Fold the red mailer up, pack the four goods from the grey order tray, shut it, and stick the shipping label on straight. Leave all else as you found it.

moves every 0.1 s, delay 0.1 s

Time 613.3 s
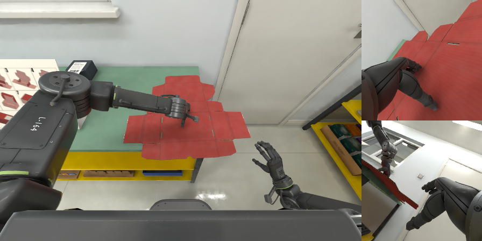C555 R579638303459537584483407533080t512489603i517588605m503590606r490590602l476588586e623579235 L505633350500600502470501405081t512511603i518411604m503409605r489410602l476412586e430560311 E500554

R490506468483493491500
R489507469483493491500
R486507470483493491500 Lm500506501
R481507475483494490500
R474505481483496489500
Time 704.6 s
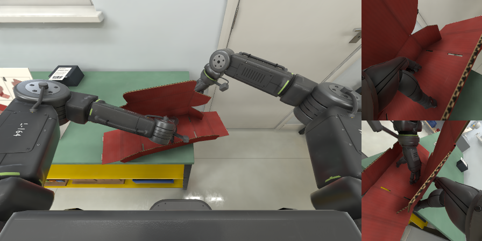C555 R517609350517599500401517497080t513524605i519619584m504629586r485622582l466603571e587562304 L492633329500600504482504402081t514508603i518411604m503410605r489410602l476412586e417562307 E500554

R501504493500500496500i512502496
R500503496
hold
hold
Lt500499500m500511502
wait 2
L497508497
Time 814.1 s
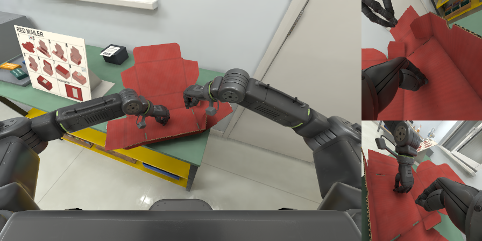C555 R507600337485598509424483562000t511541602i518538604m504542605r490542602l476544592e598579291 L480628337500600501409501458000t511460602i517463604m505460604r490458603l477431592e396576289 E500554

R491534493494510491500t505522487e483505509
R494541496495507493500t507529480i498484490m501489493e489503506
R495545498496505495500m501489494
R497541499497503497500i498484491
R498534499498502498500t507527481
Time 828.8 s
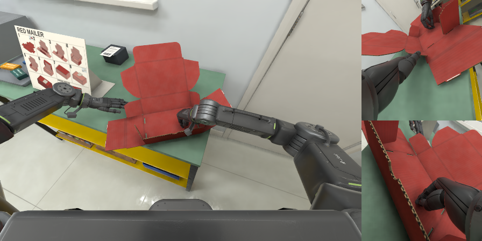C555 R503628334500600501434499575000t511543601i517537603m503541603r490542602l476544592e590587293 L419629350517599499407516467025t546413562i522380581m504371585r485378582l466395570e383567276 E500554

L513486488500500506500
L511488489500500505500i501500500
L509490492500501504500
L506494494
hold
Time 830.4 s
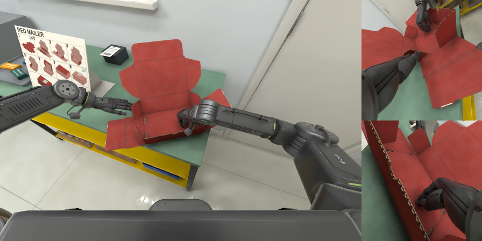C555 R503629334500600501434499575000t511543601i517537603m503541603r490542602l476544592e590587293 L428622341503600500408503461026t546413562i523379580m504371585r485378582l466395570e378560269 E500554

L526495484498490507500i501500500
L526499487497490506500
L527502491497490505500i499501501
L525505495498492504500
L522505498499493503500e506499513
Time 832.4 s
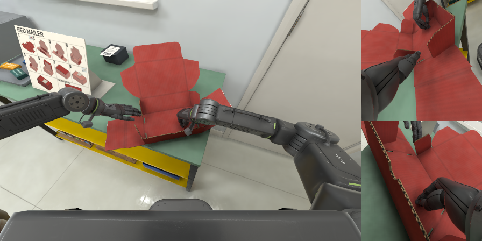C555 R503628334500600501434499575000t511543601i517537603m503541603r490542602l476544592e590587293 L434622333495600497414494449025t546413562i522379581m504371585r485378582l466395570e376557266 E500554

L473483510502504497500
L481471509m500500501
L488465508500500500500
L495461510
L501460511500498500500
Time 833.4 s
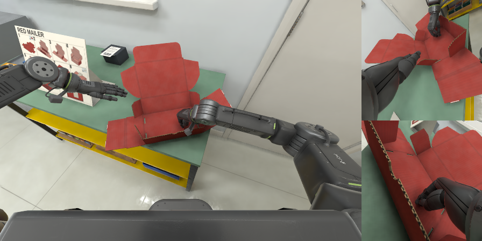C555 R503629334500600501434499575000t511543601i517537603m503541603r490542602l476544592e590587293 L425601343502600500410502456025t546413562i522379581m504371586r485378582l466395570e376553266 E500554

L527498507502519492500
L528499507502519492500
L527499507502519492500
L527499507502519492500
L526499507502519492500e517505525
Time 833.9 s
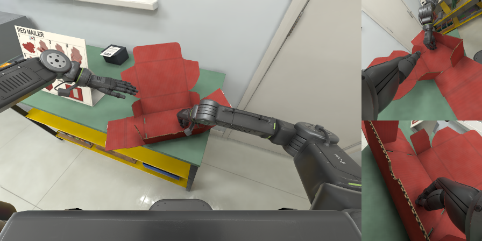C555 R503629334500600501434499575000t511543601i517537603m503541603r490542602l476544592e590587293 L436599346513599501403513481025t546413562i522379581m504371586r485378582l466395570e381556276 E500554

L523499506501516493500
L518500505501512494500
L512500503501507497500
L506500501
hold
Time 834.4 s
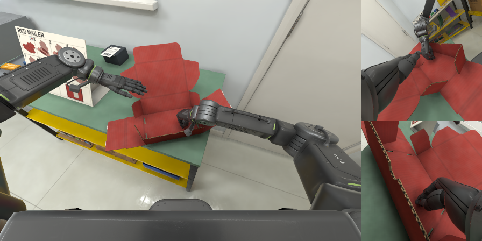C555 R503629334500600501434499575000t511543601i517537603m503541603r490542602l476544592e590588292 L445600348523597499403523503025t546413562i522379581m504371586r485378582l466395570e387558284 E500554

hold
L500500500500500500500
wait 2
Lt503501501i500501502
Lt516515509i499508509m500506505r500502502
Lt518539525i497516515m500514512r501508508l502503504
Lt501563537i496524518m500524515r503520516l505508509
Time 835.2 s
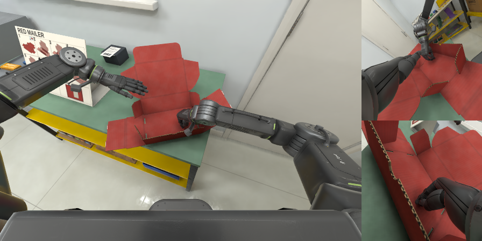C555 R503629334500600501434499575000t511543601i517537603m503541603r490542602l476544592e590588292 L446600349523597499403523504026t551415564i522381583m504372587r485379582l466395570e387558284 E500554

Lt465577535i496523515m500531514r504524516l507510511
Lt453563520i498515508m500521508r503523512l508511510
Lt460539505i499508504m500513504
Lt482518498i500504502m500507501r501507502
Lt494509498l501504503
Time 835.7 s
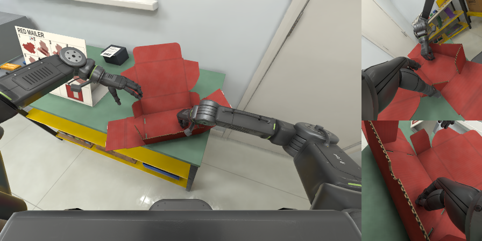C555 R503629334500600501434499575000t511543601i517537603m503541603r490542602l476544592e590588292 L446600349523597499403523504081t522502606i518408603m504405605r489407601l475408583e387558284 E500554

L501501500t495495500i500510502m500508500r500506500l501507504
L501504500499501500500t496490500i500512501m500511500r500511500l501510506
L502508500498501500500t497486501i500512501m500512500r500513500l501509505
L504512500496502500500t499488500i500511500m500512500r500513500
L505515500495503500500t499488500i500511500m500512500r500513500l501507503
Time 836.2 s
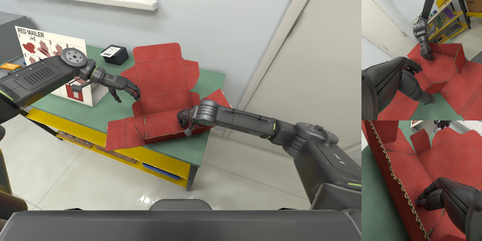C555 R503629334500600501434499575000t511543601i517537603m503541603r490542602l476544592e590588292 L446601349523597498403523504066t513500604i518422605m504419605r490419602l476418589e388559285 E500554

L505517500495503500500t500491500i500510500m500512500r500511500l501511502
L504518501496502500500t500492500i500503500m500503500r500505500
L504519500496502500500t501500500i500501500m499501500l500503500
L504519500t500498500i500503500m500501500r500501500l500502500
L505519499t501484497i500511498m500507499l500502500
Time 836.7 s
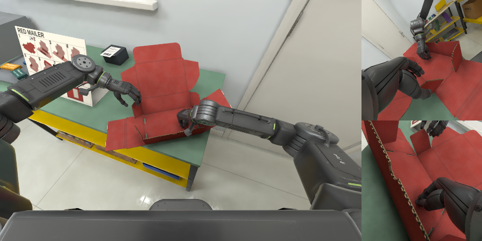C555 R503629334500600501434499575000t511543601i517537603m503541603r490542602l476544592e590588292 L447608349523597490403523506042t513487605i518433606m504431605r490433602l477430592e391562288 E500554

L505517498t500499500i500501500m500503500l500503500
L504514498i500498500
L503510499
hold
hold
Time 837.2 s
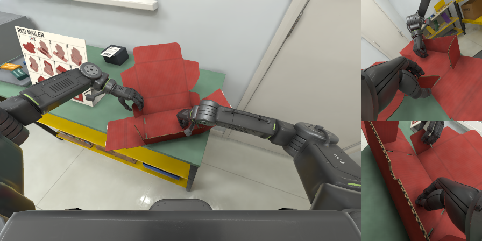C555 R503629334500600501434499575000t511543601i517537603m503541603r490542602l476544592e590588292 L449615348523597489403524506038t513485605i518435605m503435605r490434602l477433592e393566289 E500554

hold
Lt500498500i500502500m500502500r500502500l500501500
Lt500495500i500505500m500505500r500505500l500504500
hold
Lt500495500i500505500m500505500r500505500l500504500
Lt500496500i500505500m500505500r500505500l500504500
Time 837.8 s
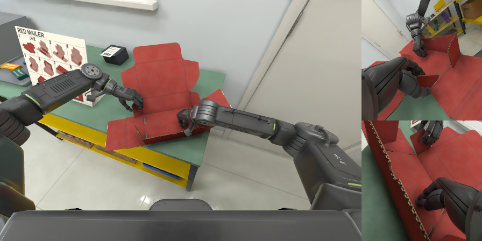C555 R503629334500600501434499575000t511543601i517537603m503541603r490542602l476544592e590588292 L449616348523597489403523506031t513482605i518439605m503439605r490438602l477436592e393566289 E500554

Lt500496500i500505500m500505500l500504500
Lt500495500i500505500m500505500r500504500l500505500
Lt500495500i500505500m500505500r500504500l500505500
Lt500495500i500505500m500505500r500504500l500505500
Lt500495500i500505500m500505500r500504500l500505500
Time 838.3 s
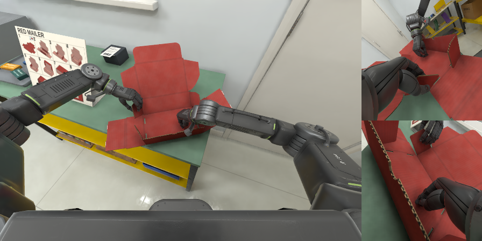C555 R503629334500600501434499575000t511543601i517537603m503541603r490542602l476544592e590588292 L449616348523597489403523506017t513476605i518446605m503446605r490444602l477443592e393566289 E500554

Lt500495500i500505500m500505500r500504500l500505500
Lt499495500i500506500m500505500r500504500l500506500
Lt499495500i500506500m500505500r500504500l500506500
Lt500495500i500506500m500505500r500504500l500506500
Lt500494500i500505500m500505500r500504500l500506500
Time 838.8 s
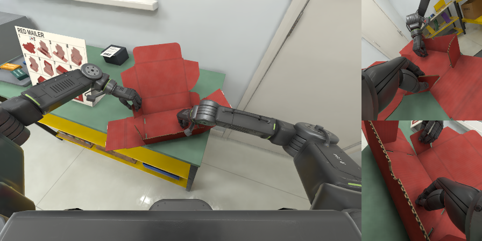C555 R503629334500600501434499575000t511543601i517537603m503541603r490542602l476544592e590588292 L449616348523597489403523506002t512469605i518454606m503454606r490450602l476451592e393566289 E500554

Lt501494498i500504498m500502499r500506500l500506500
Lt502479491i499511495m500505497r500509500l501505500
Lt505467480i498517491m501508494l502503499
Lt506463476i498519490m501510494r501506497l502504498
Lt506463476i498520489m501510494r501508496l502504498
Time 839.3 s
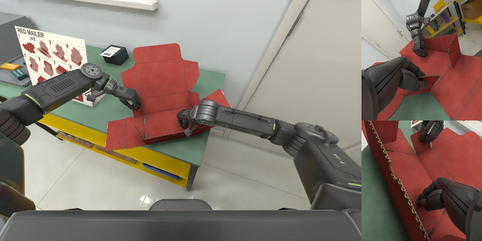C555 R503629334500600501434499575000t511543601i517537603m503541603r490542602l476544592e590588292 L449615348523597489403523507000t512466604i518457605m504456605r489456604l476456593e393566289 E500554

Lt506464477m500510495l502503499
Li498521489r501507497
L500500499500499501500
L501500498501497502500
L503500496503495504500e492492494
L505499495505493507500
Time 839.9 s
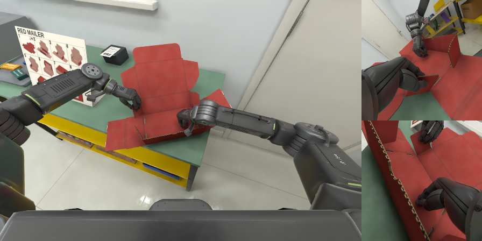C555 R503629334500600501434499575000t511543601i517537603m503541603r490542602l476544592e590588292 L449615348522597490403523506000t512466604i518457605m504456605r489456603l476456592e393566289 E500554

L506500493506491508500
L507500493506490509500
L508500493507489509500r502508496
L509501494507489509500
L509501494507489508500
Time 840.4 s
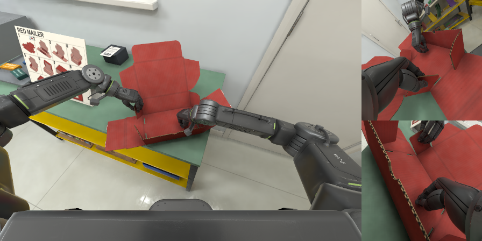C555 R503629334500600501434499575000t511543601i517537603m503541603r490542602l476544592e590587293 L452615346511599500401511496000t512466604i518457605m504456605r489456603l476456592e388561285 E500554

L508501494507488508500
L508502495507488508500
L508502495507488507500
L508503495507488507500
L507503495507488507500
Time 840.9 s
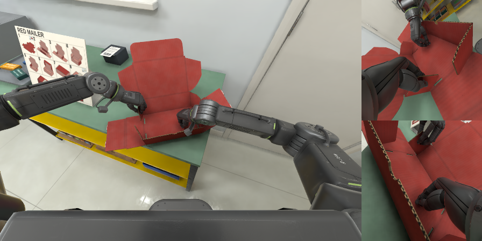C555 R503629334500600501434499575000t511543601i517537603m503541603r490542602l476544592e590587293 L455616345498599511402500481000t513466604i518457605m504456605r490456603l476456592e386557283 E500554

L508504495508488507500
L508504496508488506500
L508504496508488506500
L507504497508488505500
L507504497507489505500
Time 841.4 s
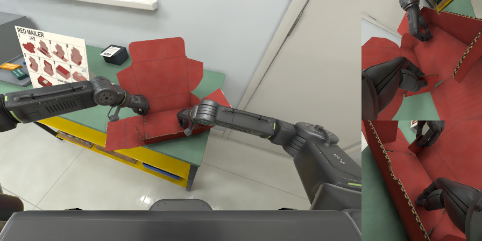C555 R503629334500600501434499575000t511543601i517537603m503541603r490542602l476544592e590587293 L458617343486597521407494465000t513466604i518457605m504456605r490456603l477456592e386556283 E500554

L506504497506490504500e504502505
L504503498505493503500
hold
Li498520489m500509495l502503499
hold
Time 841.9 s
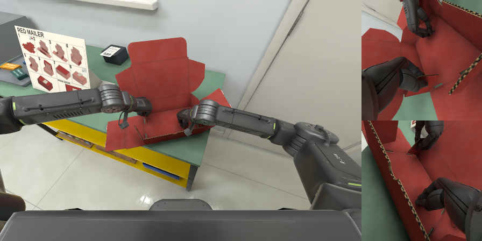C555 R503629334500600501434499575000t511543601i517537603m503541603r490542602l476544592e590587293 L460618343477594527412492453000t513466604i518457605m504456605r490456602l477457592e387557285 E500554

hold
R502501500
R502493501499499500500
R502480502499498500500
R503468504500497500500
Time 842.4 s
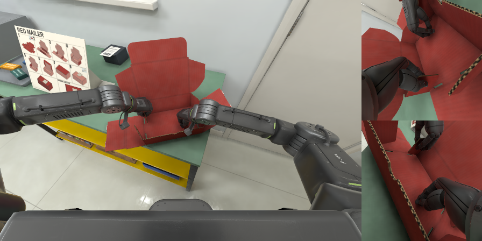C555 R503628334500600500434500575000t511544601i518537604m503542605r490542602l476544592e590587293 L460618342477594527412492453000t513466604i518457605m505456605r490457602l477457592e387556284 E500554

R506461503501496501500
R509460503502495502500
R513461504502493503500 L501500499
R515463504503492503500
R514468504503493503500 Lt505465478i498522489l500501499
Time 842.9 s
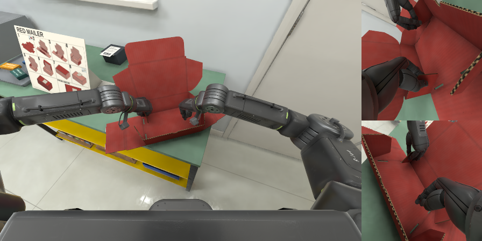C555 R506613336498600501429498571000t511544601i518537604m503542605r490542602l476544592e594580294 L460618342477594527412492453000t514466604i518456606m505457605r490458602l478459592e387556284 E500554

R512474502503495503500
R507484501
hold
R501498500500499500500
hold
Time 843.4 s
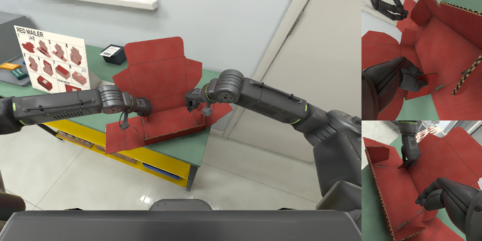C555 R510604337494600505425493565000t511544601i518537604m503542605r490542602l476544592e598575292 L460618342477594527412492453000t514465604i517456606m505457605r490458602l477459591e387557284 E500554

Lt504465478i498523487l500499500
hold
R505498499500499501500t505520488i498490495m501494497r499505501l499504501
R514494500501498504500t502493503i500512504m500514503r498518504l497517503
R527490502502495508500t500461506i501540504m499538503r499536503l498534499 Li498522488m499508496
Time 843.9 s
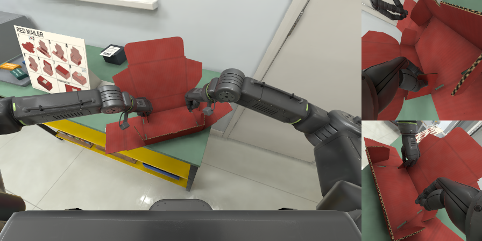C555 R511603337494600504424492565000t511544601i518538604m503542605r489544603l476546592e599575292 L460618342477594527412492453000t514466604i518456606m505457605r490458602l477458591e387557284 E500554

R539486505503493512500t499451503i501545501m500541501r499538500l500535495
R548484507503491514500t502452500i499539498r502527498l502523494
R552483508504490515500i499521496m501517497r502513497l503511495
R553485508504490515500m501509498r501508497l502507496
R554488508503492515500l501506497
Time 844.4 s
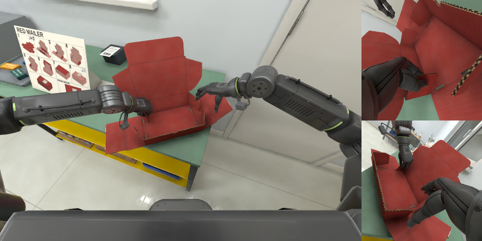C555 R527597340476597507420476554080t512492604i518586605m503586606r490585604l476583589e612572279 L460618342477594527412492453000t514465604i517456606m505457605r490458602l477458591e387557284 E500554

R554493507502494514500
R554500507502496513500
R554506505501497512500r500501500
R554510504500498512500e508502480 Lt503466479m499508496
R554512504500498511500
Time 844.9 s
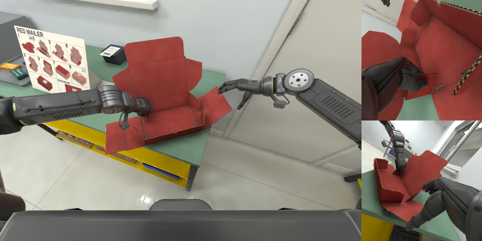C555 R550596343457590507422459547080t513490603i518589604m503590605r489590602l476588586e620571265 L460618342477594527412492453000t514465604i517456606m505457605r490459602l477458591e387557284 E500554

R554512505500498511500
R546520505500499511500 Li498523488m500506497r501506496
R531532504500500512500
R516540502500501512500
R507538500500501510500 Lr500504497
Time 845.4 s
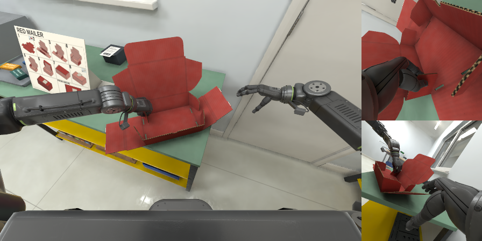C555 R569605345441581507430445546080t513490603i518589604m503590605r489590602l476588586e621574261 L460618342477594527412492453000t513465604i518456606m503457605r491459601l477458591e387557284 E500554

R503528499499501506500
R501515498500501503500
hold
hold
R499500499
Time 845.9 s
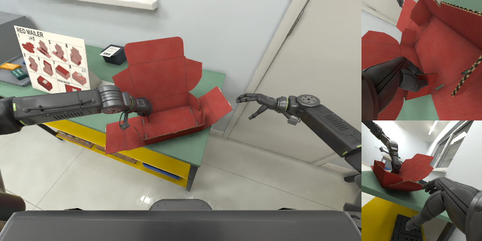C555 R570614345435576507435440547080t513490603i518589604m503590605r489590602l476588586e618582261 L460618342477594527412492453000t513465604i518456606m503457605r490458601l477458591e387557284 E500554

hold
hold
hold
hold
R499498499
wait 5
Lt502466479i497523487r500503498
hold
